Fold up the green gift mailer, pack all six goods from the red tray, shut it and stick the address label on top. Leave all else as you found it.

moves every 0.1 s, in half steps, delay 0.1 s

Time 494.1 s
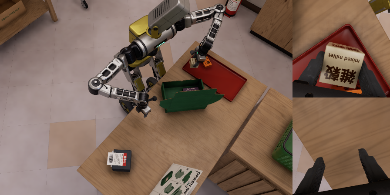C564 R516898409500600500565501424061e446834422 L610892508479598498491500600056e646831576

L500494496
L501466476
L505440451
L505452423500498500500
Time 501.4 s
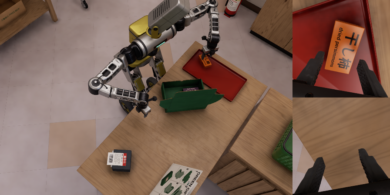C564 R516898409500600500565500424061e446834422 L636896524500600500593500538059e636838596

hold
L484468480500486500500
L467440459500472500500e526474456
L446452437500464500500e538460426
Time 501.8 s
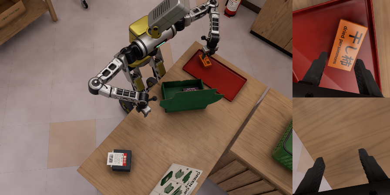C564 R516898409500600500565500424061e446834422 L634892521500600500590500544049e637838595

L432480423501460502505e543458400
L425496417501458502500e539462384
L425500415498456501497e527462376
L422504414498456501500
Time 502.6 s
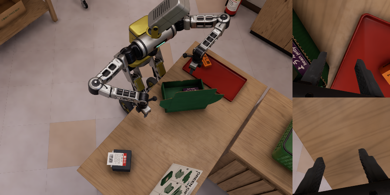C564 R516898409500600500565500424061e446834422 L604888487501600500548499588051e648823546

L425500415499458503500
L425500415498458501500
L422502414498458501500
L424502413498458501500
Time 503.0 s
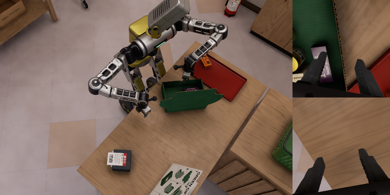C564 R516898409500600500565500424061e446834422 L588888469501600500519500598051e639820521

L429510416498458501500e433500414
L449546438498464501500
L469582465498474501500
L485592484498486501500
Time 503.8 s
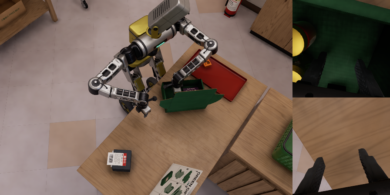C564 R516898409500600500565500424061e446834422 L573910453501600500487500599051e624831498

L499508498498500501515
hold
L500502500
hold
hold
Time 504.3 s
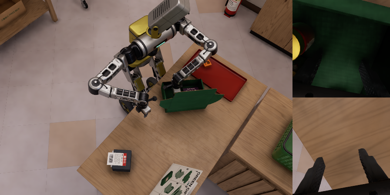C564 R516898409500600500565500424061e446834422 L573912452500600499487501599066e624832498

hold
L500452500
L504406500500502500500
L515392511500510500500
L529408530502520499505
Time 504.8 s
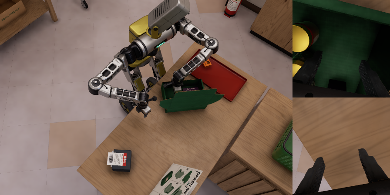C564 R516898409500600500565500424061e446834422 L573902452500600499487501599066e625827499

L547440555502532499500
L560472573501540502505e558482578
L568492583501542502500
L573500583502542499504
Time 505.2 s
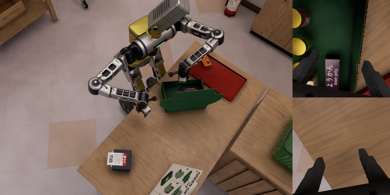C564 R516898409500600500565500424061e446834422 L582888463500600499509501600076e634820512

L573504583502542499500
L573504583502542499504
L571506584502542499500
L571506584502542499500e525516621
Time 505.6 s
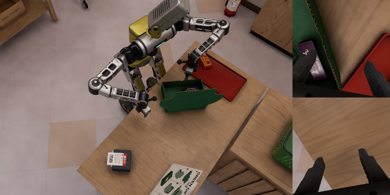C564 R516899409500600500565500424061e446834422 L598888481500600499539501592084e645822534

L573506583502540499500e515518627
L575504583500540500500e501522630
L575504583502542499500
L577504584502542499500
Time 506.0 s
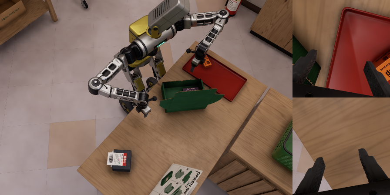C564 R516898409500600501565500424061e446834422 L613889499499600499565501576084e648826562

L576504587502542499500
L572508586502542499500
L565526574499542498500
L555542558499540498500
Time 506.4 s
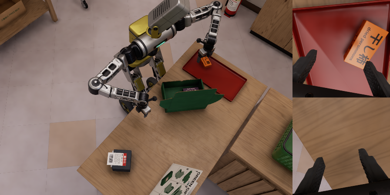C564 R516898409500600500565500424061e446834422 L629890517499600499585501552084e641834589

L534532532502524499500
L512512510502508499500
hold
hold
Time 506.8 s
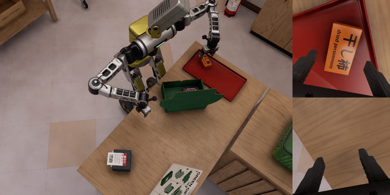C564 R516898409500600500565501424061e446834422 L636896525499600499594501535084e635838597

L500526500
L500554500
L501566502
L500562500
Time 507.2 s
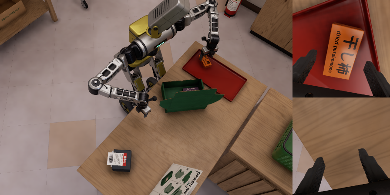C564 R516898409500600500565500424061e446834422 L636902525500600500594501535084e636839597

L499544498
L499524498
hold
L500502500
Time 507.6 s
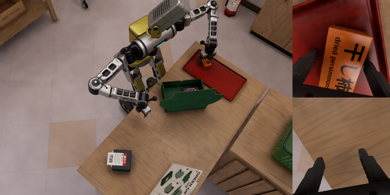C564 R516898409500600500565500424061e446834422 L636911525500600500594500535084e637839595

L500500500500500500466
hold
hold
hold
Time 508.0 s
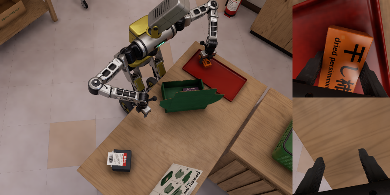C564 R516898409500600500565500424061e446834422 L636912525500600500594500535057e637839595

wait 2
L500496500500500500490
L501470502
L501440502
L501426502
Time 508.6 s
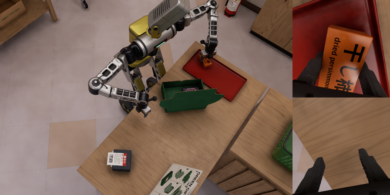C564 R516898409500600500565501424061e446834422 L636907525500600499594501535058e637839596

L498430501
L498458501
L498486501
hold
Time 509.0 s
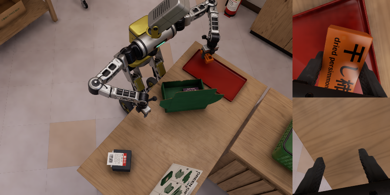C564 R516898409500600500565500424061e446834422 L636896526500600500594500535058e635838598

hold
L481468479500486500500
L461442455500470500500
L440454433500462500500e542460420
L429482420500460500500
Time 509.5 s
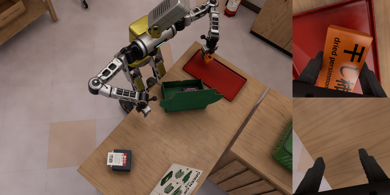C564 R516898409500600500565500424061e446834422 L632890521500600500589500545058e638836593

L427494417500458500500
L427496417499456503500
L428496414498456501500
L426498413498456501500e504466366
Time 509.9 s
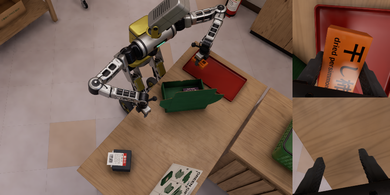C564 R516898409500600500565501424061e446834422 L617887504500600500571500570058e647827569

L424502413498458501500e493470370
L427502415498458501500e479474373
L424502413499456503500
L423502412498456501500
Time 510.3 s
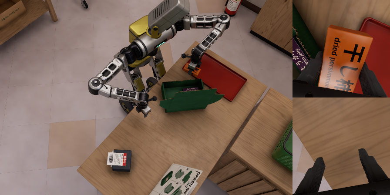C564 R516898409500600500565501424061e446834422 L601887486501600500546500589058e646821540

L425502411498456501500
L427502410498458501500
L426504413498458501500e438496406
L429512420498458501500e435502416
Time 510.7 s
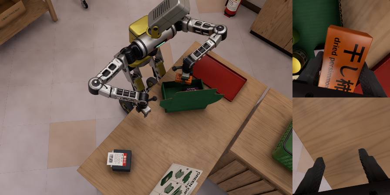C564 R516898409500600500565500424061e446834422 L585887467501600500515499599058e636819515

L446544437498464501500e449522434
L466576457498472501500e464540452
L487586477498484501500e482546470
L496578491e491542482
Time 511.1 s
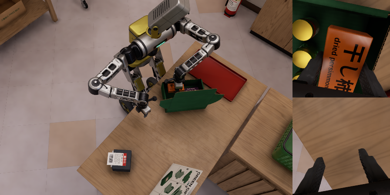C564 R516899409500600500565501424061e446834422 L574896453501600500489500599058e625823500

L501562497
L499542498
L499522498
L502510499500500500515
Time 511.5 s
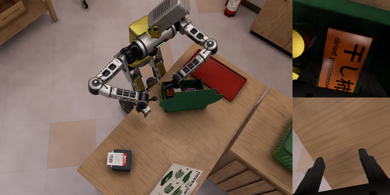C564 R516898409500600500565500424061e446834422 L573910452501600500487500599058e623830497

L502504499500500500508
hold
hold
hold
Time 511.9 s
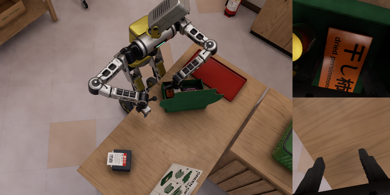C564 R516898409500600500565500424061e446834422 L573911452501600500487500599066e623831497

hold
R496476506 L500456500
R492450512 L502412499
R491440516 L510396503
R493444516500500500503 L520404512
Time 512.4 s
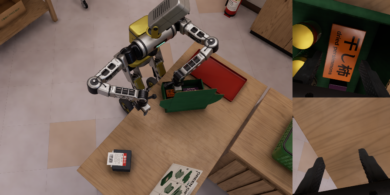C564 R515892411500600500565500424061e445834423 L573899452501600499487501599066e624826499

R498444518 L539420528
R502444521500500500489 L556440545500498500500
R510446526 L571466556500492496500e546472570
R520452531500504500484 L581484561502484489500e539476569
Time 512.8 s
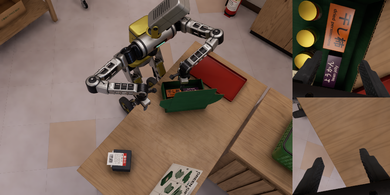C564 R514880415500600500565500424053e443833424 L583884459501600499485501599066e630818508

R530460533499528498500 L582492563503480486500e535482568
R538468537499554496494e528462485 L581494561504478488497e534488573
R547478538498570494500 L586494561503476490500
R552486536497576493495 L588496563502476493497
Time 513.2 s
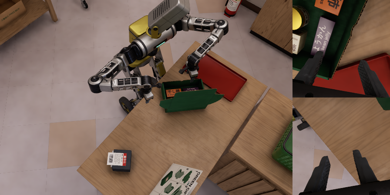C564 R521871422502600498542498409042e448827421 L600882472510600502471501596063e639813524

R552494536499578492500 L588494563502476495500
R550498536499580492496 L585494564501476497497
R550500535497580493500e554456486 L583492565500476500500e517512601
R552502534497580493500e560452488 L582492563499476503497e510516599
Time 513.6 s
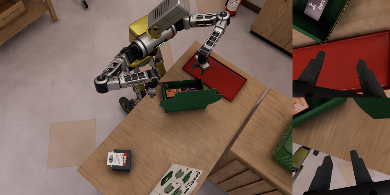C564 R533870430505600495486495401033e458819417 L619881486512599504454502589057e645815544

R550504530497580493500e565454490 L579496560498476507500e505524597
R549510528497580493500e571458494 L578500558495478510497
R549516528497580493500e573462495 L579498555494480511500
R548520529496580491500e577466500 L573496551494482511500
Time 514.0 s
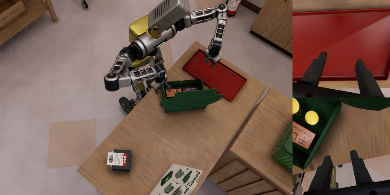C564 R544872437505599488433495426033e472809415 L636880499505600502440501580051e646821566

R542530527496580491500e580472502 L544496530495490508500
R537542524497576493500e581480503 L514500509
R531550518500560494500 L502500499
R522554513500542496500
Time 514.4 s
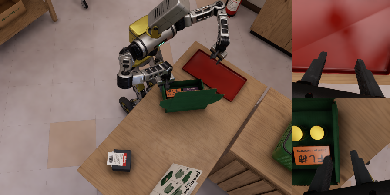C564 R553879442503599483404498473033e490803416 L644879505500600499435500576051e645825577

R512556508499522496500
R502558506499508498496
R499552503
R501544502500500500496
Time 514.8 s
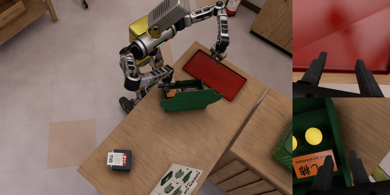C564 R555891444502599483401500488029e500806415 L644879505500600500435500576051e645825577

R502538499
R504532499e516512498
R502520499e511504500
R500506500500500500476
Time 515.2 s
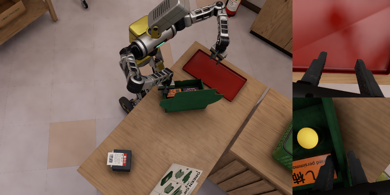C564 R555899444502598483401500488025e504810414 L644879505500600500435500576051e645825577

hold
hold
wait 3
R501500497500498500500
R505498481500492500500
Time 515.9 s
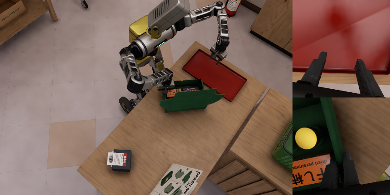C564 R555899444502598483401500487009e505810414 L644879505500600500435500576051e645825577

R509498462500484500500
R510498443500476500500
R510498432500470500500
R512500425500468500500
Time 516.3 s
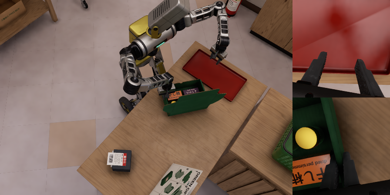C564 R557899435505598483404500473009e499812412 L644879505500600500435500576051e645825577

R513500422500466500500
R512502418500466500500e462532489
R508504415500468500500
R499502413498470501500
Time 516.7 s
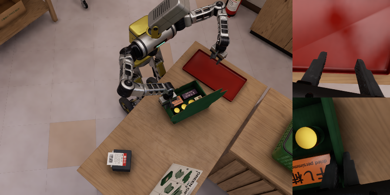C564 R560899418509599486413501450009e491817410 L644879505500600499435500576051e645825577

R490502414498472501500
R482502415498476501500
R479500416498480501500
R473500418498486501500
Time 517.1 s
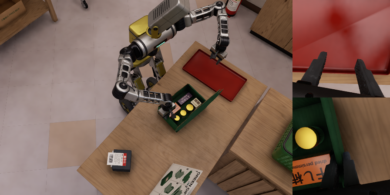C564 R558899400512599488426500433009e484821409 L644879505500600499435500576051e645825577

R471500423498490501500
R464502424498492501500
R460504423498494501500
R456502425e480504503
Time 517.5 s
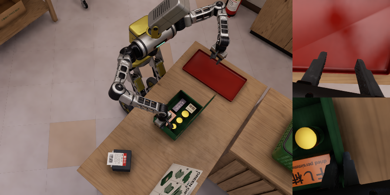C564 R551899383513599489432500426009e478824409 L644879505500600499435500576051e645825577

R452500426
R452498424498502501500
R452498426
R451498429498504501500
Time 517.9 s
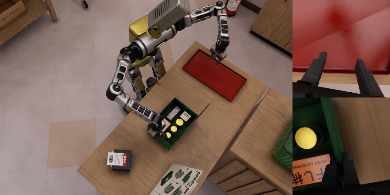C564 R541899367513599489433501426009e475826410 L644879505500600500435500576051e645825577

R453500434
R460500447498504501500
R473500463
R488500479
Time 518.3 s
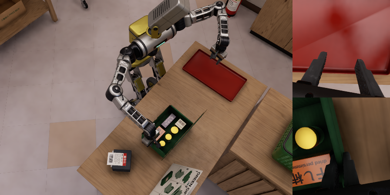C564 R532899355513599489432501427009e474829409 L644879505500600500435500576051e645825577

R497500493498502501519
hold
hold
hold
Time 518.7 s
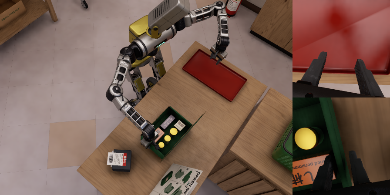C564 R531899353512599488431500427028e474829409 L644879505500600500435500576051e645825577

R501494502
R499458503
R498422511
R498418539500498500500e469464514
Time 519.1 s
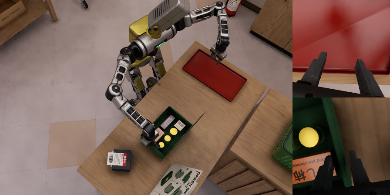C564 R531894354512599488431500427028e474828409 L644879505500600500435500576051e645825577

R497436570503494503503
R491460589505484507500
R489476601508476510507
R490484609509474512500
